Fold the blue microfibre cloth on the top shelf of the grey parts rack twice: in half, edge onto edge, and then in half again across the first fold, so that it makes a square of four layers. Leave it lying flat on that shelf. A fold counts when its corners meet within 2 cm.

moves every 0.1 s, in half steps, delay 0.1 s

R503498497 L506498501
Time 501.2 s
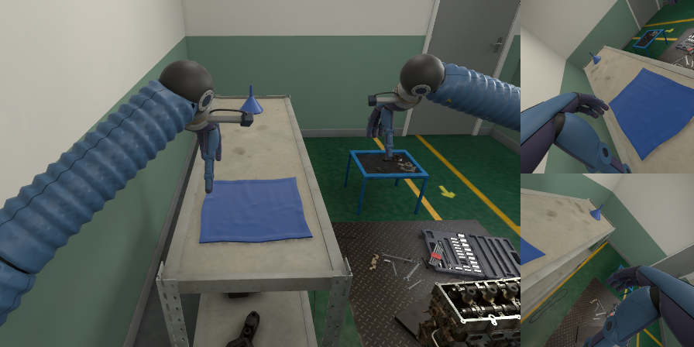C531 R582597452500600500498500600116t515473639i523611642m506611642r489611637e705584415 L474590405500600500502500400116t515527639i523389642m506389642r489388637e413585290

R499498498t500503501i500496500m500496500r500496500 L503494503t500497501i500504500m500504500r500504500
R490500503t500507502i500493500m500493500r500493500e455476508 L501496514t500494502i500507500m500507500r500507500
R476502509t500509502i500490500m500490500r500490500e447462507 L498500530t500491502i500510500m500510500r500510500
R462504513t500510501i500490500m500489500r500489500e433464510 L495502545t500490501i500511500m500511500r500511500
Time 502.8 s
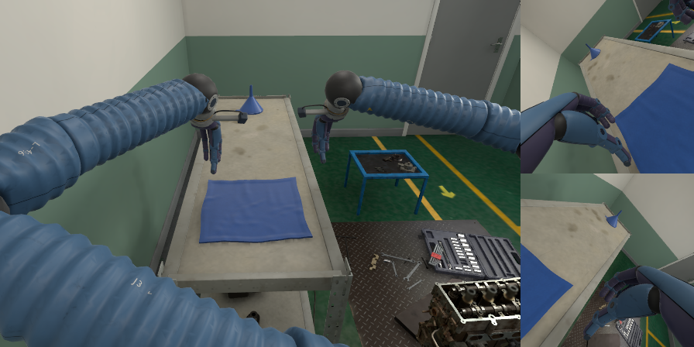C531 R544611465501600495496505600051t515505643i523571642m506571642r490572637e671581420 L469608447500600494504494400051t515495644i523429642m506429642r490428637e427548311

R450536514t500512502i499493498m500496499 L495542555t500488502i499508498m500504499
R450534514500498500500t500501500i501500500m501500500 L497540554500498500500t500499500i501500500m501500500
R453538515498500501500t500501500i500501500m501500500 L496544549t500497500i500501500m500501500
R453540515498500501500t500499499i500504501m500502500e410498490 L496546549500500500500t500502499i500495501m500498500
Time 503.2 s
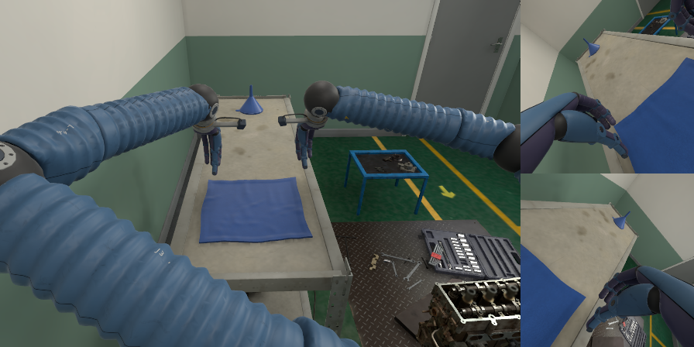C531 R532619469501600494494506600041t515512645i523568642m506569642r490572637e659586421 L468618459500600493505493400040t515487645i523432642m506431642r490428637e431545322

R460538511e419490488 L497544544500500500500
R469530509t500501500i500501500m499501500e427500489 L499536534i500498500m500499500
R481526505e437512492 L500528523
R490516503 L504516515
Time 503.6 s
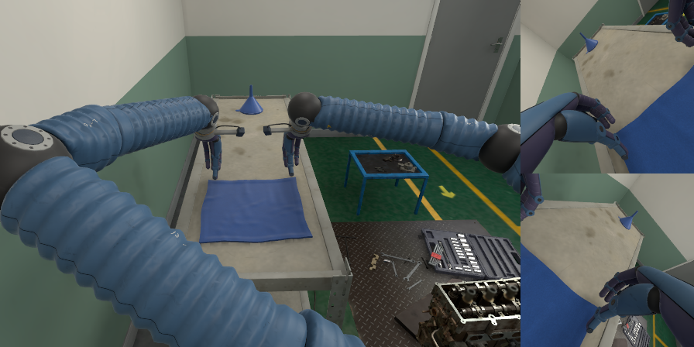C531 R524627472501600493494507600043t515512644i523570642m506571642r490572637e650585420 L466627468500600493506493400044t515488644i523429642m506430642r490428637e435545332

R494508499 L503506507
hold
hold
hold
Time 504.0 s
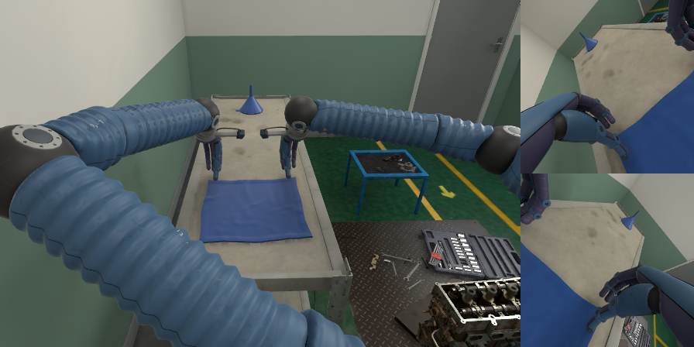C531 R522629472501600493494507600044t515512644i523571642m506571642r490572637e648586420 L466629470500600493506493400044t515488644i523429642m506429642r490428637e435546335

L503500497
hold
R503498497 L505498496
R505498496 L506496495
hold
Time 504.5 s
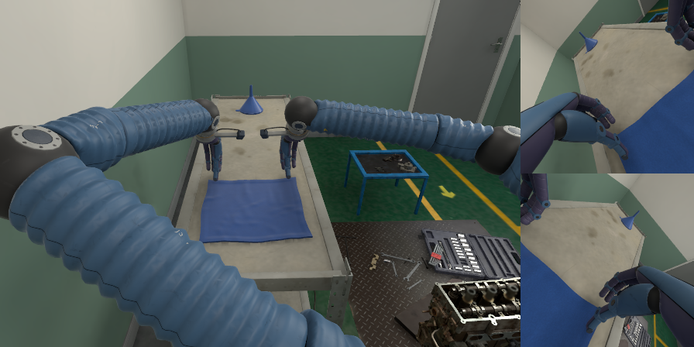C531 R522629472500600493494507600044t515512644i523571642m506571642r490572637e648586420 L466629470500600493506493400044t515488644i523429642m506429642r490428637e435547334

hold
R503498497
hold
R503500497 L504500499
R505508496 L505508496
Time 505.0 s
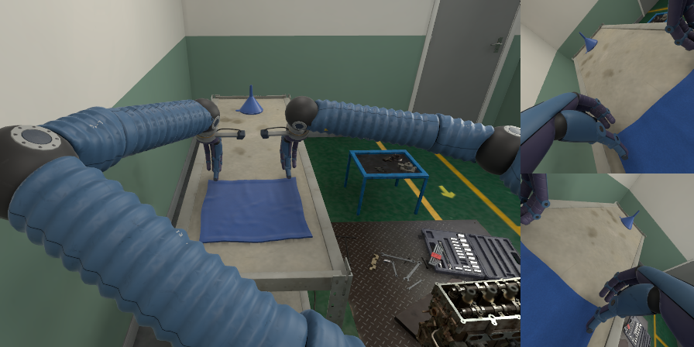C531 R522629472500600493494507600044t515512644i523571642m506571642r490572637e649586420 L467629469500600493506493400044t515488644i523429642m506429642r490428637e435546334

R506518498 L503516495
R506522498 L502522496499500498500
R503522497 L503522497
R503520497 L503520497
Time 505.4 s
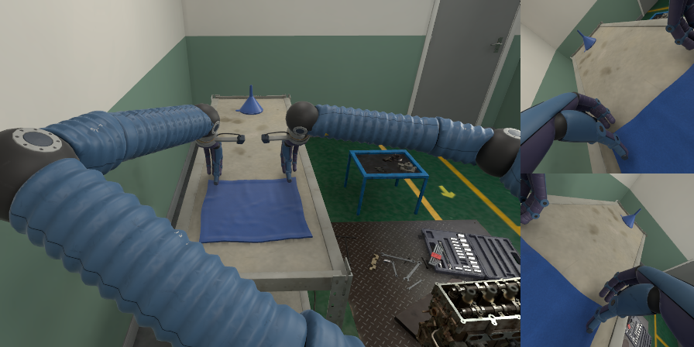C531 R523633472500600493494507600044t515512644i523571642m506571642r490572637e649588420 L467633469501600493505493400044t515488644i523429642m506429642r490428637e435548335

R503516497 L505514496
R503510497 L505508496
R503506497 L505504496
R503504497 L503504497
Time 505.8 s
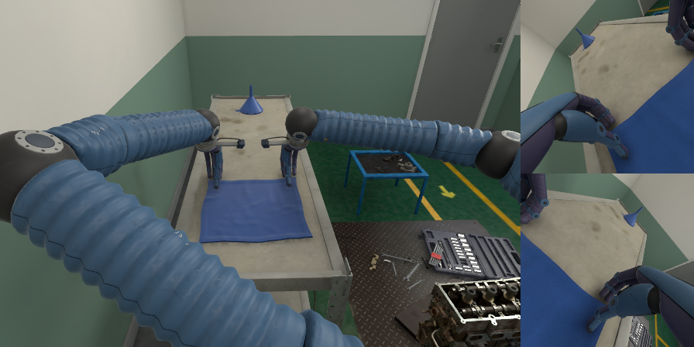C531 R523636472500600493494507600044t515512644i523571642m506571642r490572637e649590421 L467636469501600493506493400044t515488644i523430642m506429642r490428637e435548335

R503504497
Li500500501
hold
Lt500499500
Rt499500500i500500501
Rt499501500i500499501m500498501r500498500 Lt500498500i500502500m500502500r500502500
Rt500504500i500496500m500495500r500495500 Lt500495500i500505500m500505500r500505500
Ri500495500r500495500 Lt500495500r500505500
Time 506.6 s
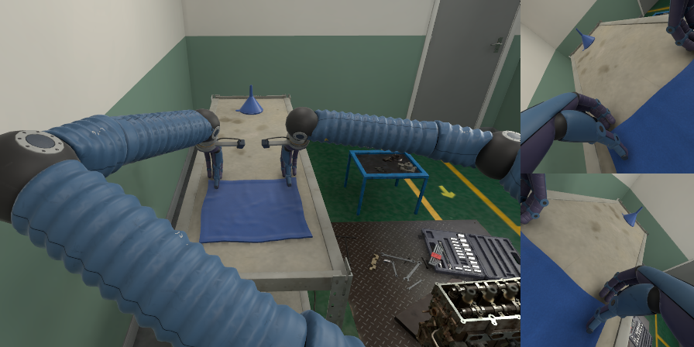C531 R523636472500600493495507600044t515512644i523570642m506571642r490571637e649590421 L467636469501600493505493400043t515488644i523430642m506430642r490429637e435549336

Rt500505500i500495500m500494500r500495500 Lt500495500i500505500m500505500r500505500
Rt500505500i500495500m500495500r500495500 Lt500495500i500505500m500505500r500505500
Rt500505500i500495500m500495500r500495500 Lt500495500i500505500r500505500
Rt500505500i500495500m500495500r500495500 Lt500495500i500505500m500505500r500505500
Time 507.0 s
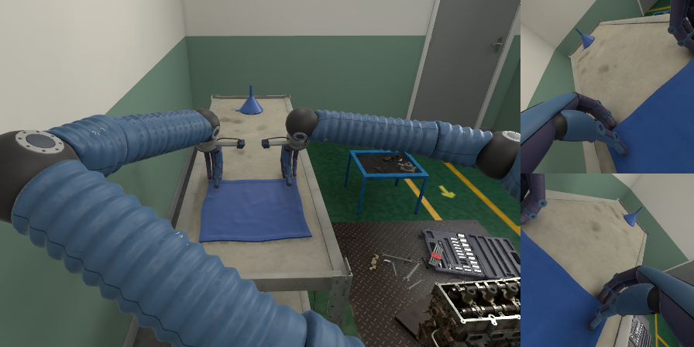C531 R523636472500600493494507600035t515515644i523566642m506565642r490565637e649590421 L467636469501600493506493400033t515484644i523436642m506435642r490434637e435549336

Rt500505500i500495500m500495500r500495500 Lt500495500i500505500m500505500r500505500
Rt500505500i500495500m500495500r500495500 Lt500495500i500505500r500505500
Rt500505500i500495500m500495500r500495500 Lt500495500i500505500m500505500r500505500
Rt500505500i500495500m500495500r500495500 Lt500495500i500505500m500505500r500505500
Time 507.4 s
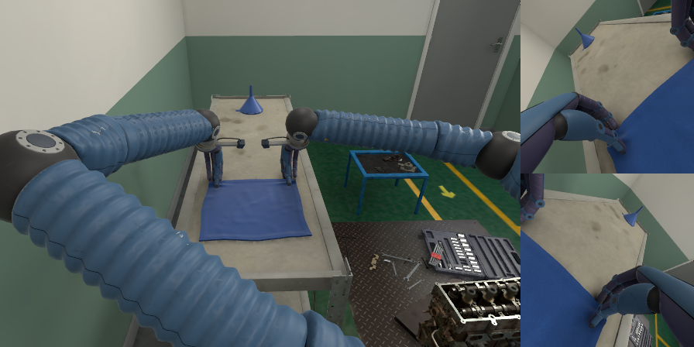C531 R523636472500600493494507600024t515520644i523558642m506558642r490558637e649590420 L467636469501600492505492400022t515480644i523443642m506442642r490442637e435549336

Rt500505500i500495500m500495500r500495500 Lt500495500i500505500m500505500r500505500
Rt500505500i500495500m500494500r500495500 Lt500495500i500505500m500505500r500505500
Rt500505500i500495500m500494500r500495500 Lt500495500i500505500m500505500r500505500
Rt500505500i500494500m500494500r500495500 Lt500495500i500505500m500505500r500505500
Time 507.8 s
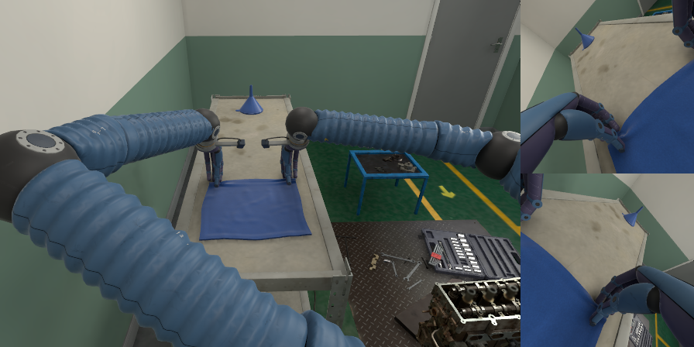C531 R523636472500600493494507600014t515523644i523552642m506552643r490552638e649590420 L467636469501600492505492400014t515477644i523449642m506448642r490448638e435549336

Rt500505500i500494500m500494500r500495500 Lt500495500i500506500m500505500r500505500
Rt500505500i500494500m500494500r500495500 Lt500499500i500506500m500505500r500505500
Rt501500500i500494499m500494499r500495500 Li500506500m500505500r500505500
Rt500505500i499497498m500498498r500496500 Lt500499500i500502499m500501499r500504500
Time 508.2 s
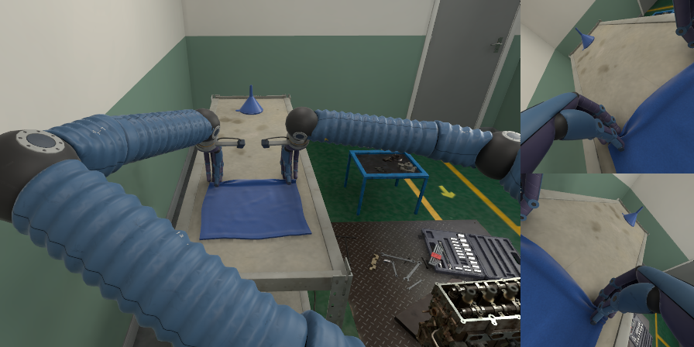C531 R523636472500600493494507600007t515524644i523546643m506545643r490546638e649590420 L467636469501600493505492400006t515476644i523455643m506454642r490454638e435549336

Rt501511500i498495497m500497497 Lt500492500i499503498m500502499
Rt501517500i497493496m500496497 Lt500486500i498505497m500503498
Lt501483500i498507497
R503504497 L502502496
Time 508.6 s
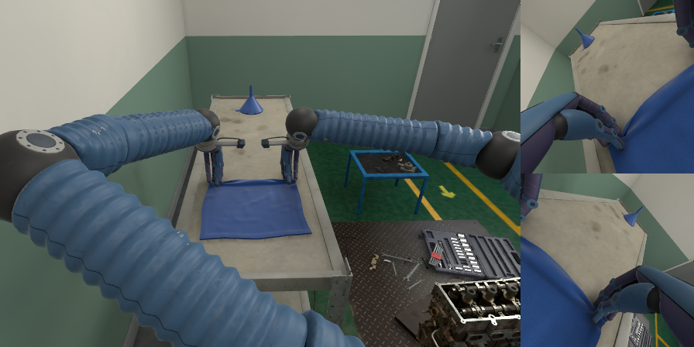C531 R523636472500600493494507600004t515525644i523544642m506544642r490542638e649590421 L467636469501600493505492400004t515475644i523458642m506455642r490458638e435549336

R503494495 L502494493i498506497m499504498
R504482489 L503482487503500500500
R504460476508500501500 L504460476510500502500
R505440465518500501500 L506440462517500502500
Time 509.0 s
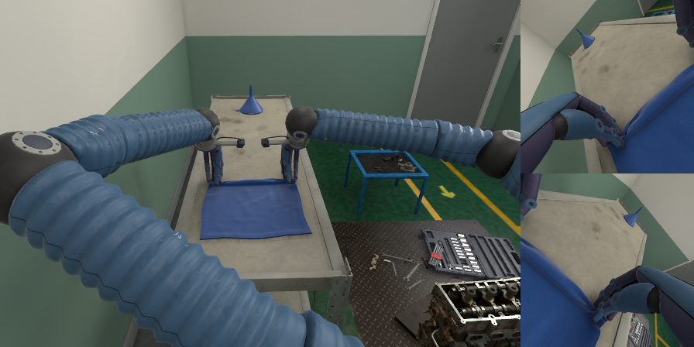C531 R523634471500600493494507600004t515526645i523545642m506545643r490542638e650589420 L467634468501600493506493400001t515473645i523458642m506455642r490458638e434549334

R507430451524500501500 L507428451522500502500
R506430444525500503500 L506428444525500503500
R505436439527500502500 L507436438527500502500
R504446435527500502500 L506448434525500503500t501487499
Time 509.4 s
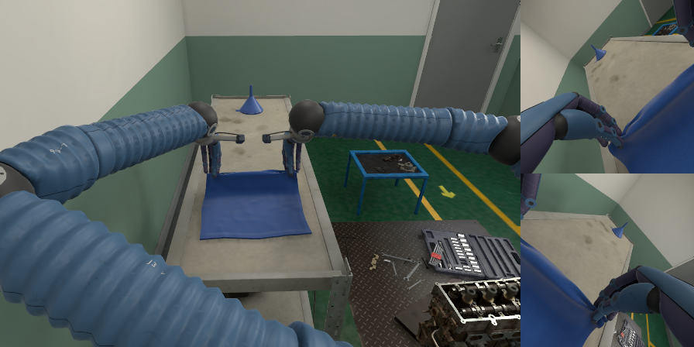C531 R523621463499600509494491599003t515526645i523545642m506545643r490542638e653578419 L467620459499600509506509401000t515472645i523458642m505455642r490458638e427551317

R503464433522500502500 L506466431522500502500
R504478435520500502500t501514499e461478490 L507478433520502502500t501487499m500504498
R505490442517500499500e457484491 L506490441517502502500i498507497m500505498
R505500452514500499500e455490492 L508500455514500502500t501486500
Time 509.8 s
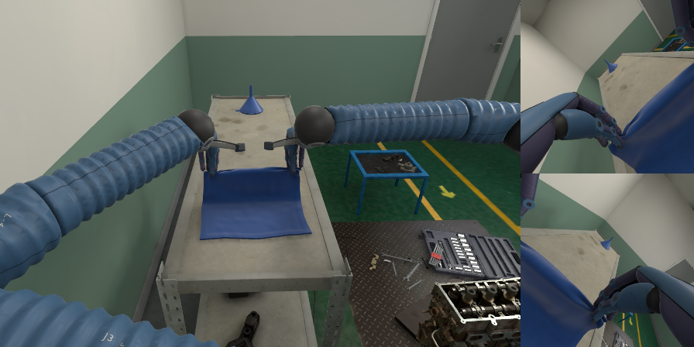C531 R523612450498596527495473596003t515527645i523545643m506545643r490542638e655570417 L467612446499596527505527404000t515472644i523458642m506455642r490458638e417571299

R504510461510500500500t501514499 L508510465511500501500
R504510463508500501500i498491496m499494497 L509508470508500501500t501486499i497507496e487722497
R504510463511500501500 L508508468508500501500e503722503
R503518456514500502500t501514500m500493497 L506516459513500503500e519728495
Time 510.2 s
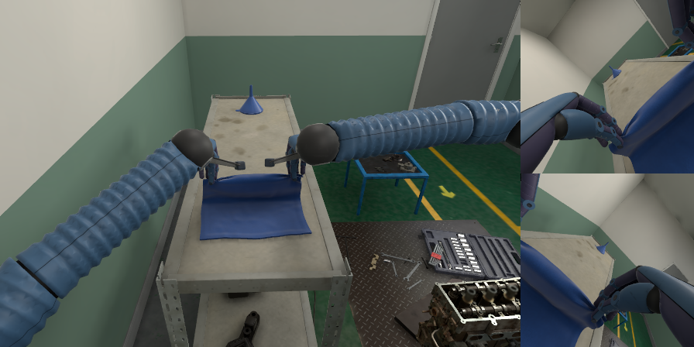C531 R523613441498593536495464593003t515528644i523546643m506546643r490542638e654568416 L468613438499593536505536407000t515471645i523458642m506455643r490458638e412602295

R503530446517500499500 L504528448518500503500i498508497e533722468
R505540442518500501500 L503538443520500502500e543696445
R504540448518502501500m499493496 L503538446517500502500e549666440
R505538458513502500500 L505536458514498502500t501486499m500506497e551640446
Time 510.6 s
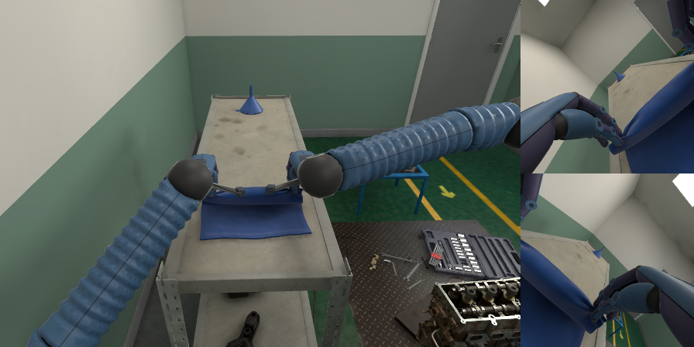C531 R523618433498589545495455589003t515528644i523546643m507545644r490542638e651567416 L468618429498589546504546411000t514471644i523458642m506455643r490458638e416640290

R505528471507500499500 L504526473
R505516483 L505516483
R504508492 L505506493
hold
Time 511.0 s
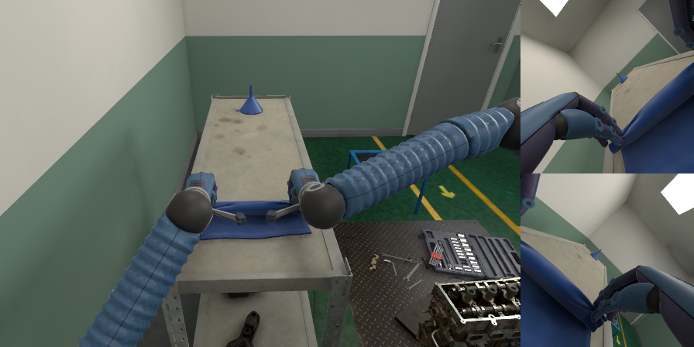C531 R524625425497585553495447585003t515528645i523546643m506546644r490542638e646568415 L468625421497585553505553415000t515471644i523459642m506455643r490458638e422657284

L504498499
hold
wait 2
L507496502
L507494502
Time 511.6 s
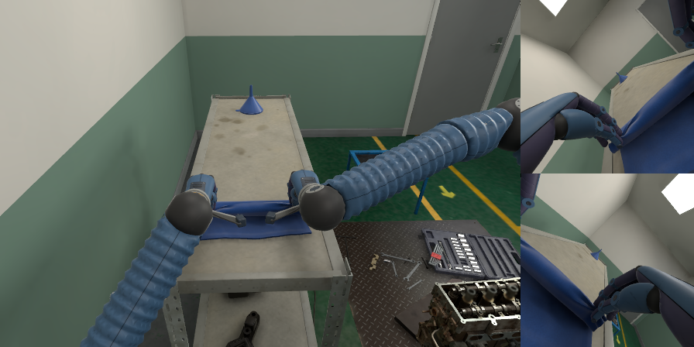C531 R524626425498585553495447585003t515528645i523546643m506546644r490542638e646568415 L468626421497585553505553415000t515471644i523459642m506455643r490458638e423657283

hold
hold
hold
R503506487504500502500 L504504486503500500500
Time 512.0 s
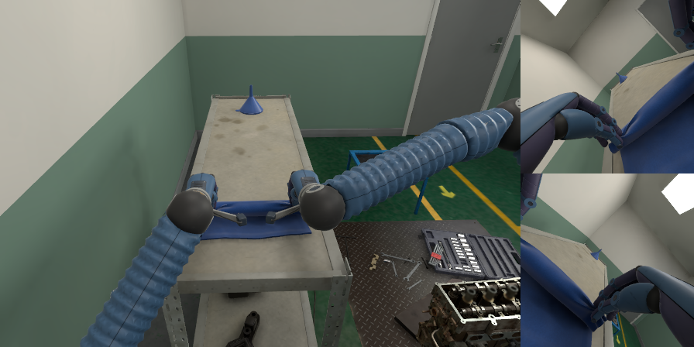C531 R524626425498585553495447585003t515528645i523546643m506546644r490542638e646568415 L468625421497585553504553415000t515471644i523459642m506455643r490458638e422657284

R504512479507498502500 L506512475506500501500
R501518476508498501500 L505518471507500499500
R502518480507498502500 L503516475506498501500
R502518486 L505516483504498502500
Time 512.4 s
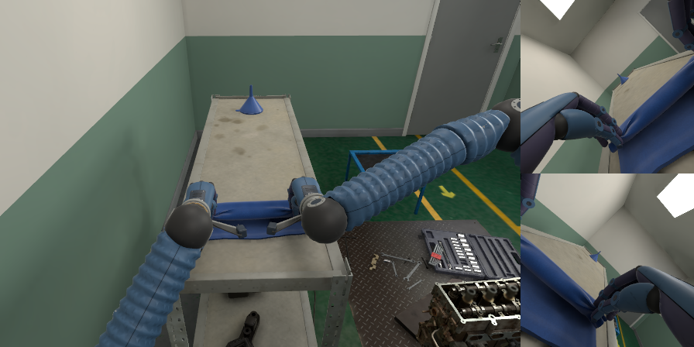C531 R523629422496582556495443582003t515528645i523546643m506546644r490542638e644568415 L468628417497583556505556417000t514471644i523459642m506455643r490458638e427665280

R504512492503500500500 L504512492503500500500
R503506497 L505506496
hold
hold
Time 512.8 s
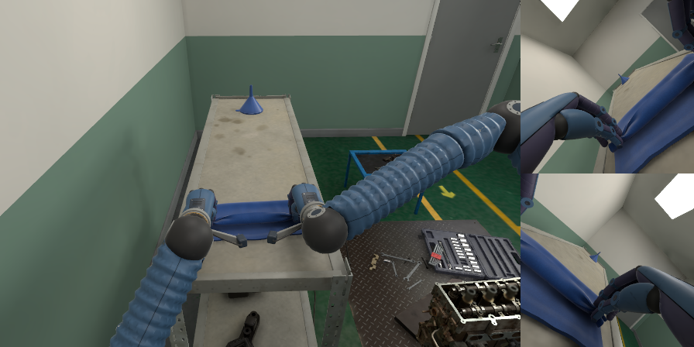C531 R524631420496582558495442581003t515528645i523546643m506546644r490542638e643569415 L468631415497582558505558418000t514471644i523459642m506455643r490458638e430671277

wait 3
R503496497t501511500i498494497m500496497r500503500 L503494500t501489500i498504497m500503498r500497500
R503494497t500500501i500507499m500508498r500509500 L504492499t501501501i501490500m500491500r500491500
R503490497t500487500i501520500m500519499r500523501 L504490499t500514501i501479501m500480500r500477501
R503488495t500482499i501525500m500523499r500525501 L505488496t500520500i501475501m500475501r500475501
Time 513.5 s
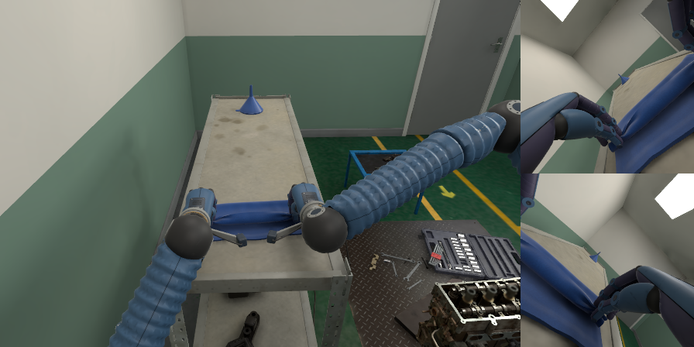C531 R523631420496582558495442581004t515528645i523547643m506548643r490545637e642569415 L468630415497582557505558418000t515470644i523457642m506453643r490455637e430671277

R504488489t500483499i500520500r500517499 L504486492i500482499m500482499r500483499
R504488486t500492499m500510499r500511499 L506486488i499487499m500490499r500489499
R505486481497500500500 L508484481497500500500
R506482475492500499500 L508482475493500501500
